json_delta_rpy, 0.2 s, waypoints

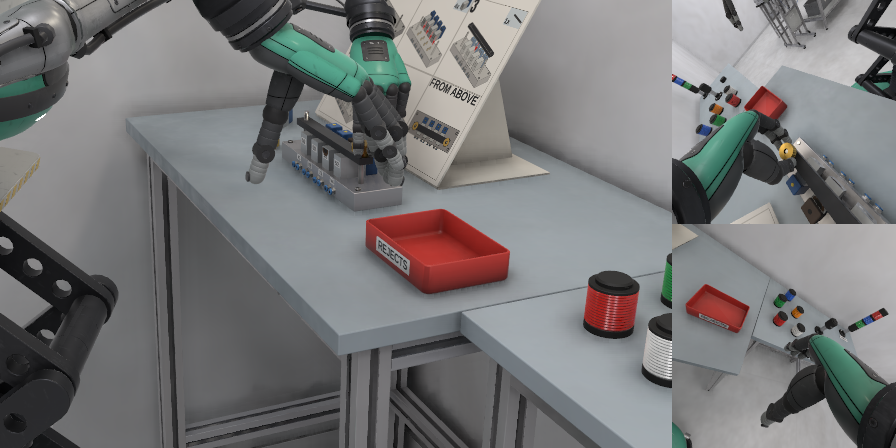R 410 -170 187, 0 0 -100, 99 17 0, 96, tips 15 -12 123, 21 106 124, 4 106 125, -13 107 122, -28 104 102. L 462 258 82, -1 0 -100, -11 99 0, 19, tips 16 -30 124, 23 -65 125, 5 -63 125, -10 -43 56, -22 -42 51. Camera 410 -1021 466, 1 93 -36, 100 -1 2

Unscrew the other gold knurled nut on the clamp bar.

{"right": {"position": {"x": 0.0, "y": -0.1, "z": 0.2}}, "left": {"position": {"x": -0.6, "y": -0.4, "z": 0.6}, "rotation": {"roll": 0.0, "pitch": -0.4, "yaw": 15.5}, "grip": 0.04, "thumb": {"thumb_x": 4.0, "thumb_y": -35.2, "thumb_z": -16.3}, "index": {"index_x": -2.5, "index_y": 18.5, "index_z": -6.4}, "middle": {"middle_x": -0.1, "middle_y": 17.8, "middle_z": -8.6}, "ring": {"ring_x": -0.1, "ring_y": 0.6, "ring_z": 0.1}, "little": {"little_x": 0.3, "little_y": 0.0, "little_z": 0.0}}}
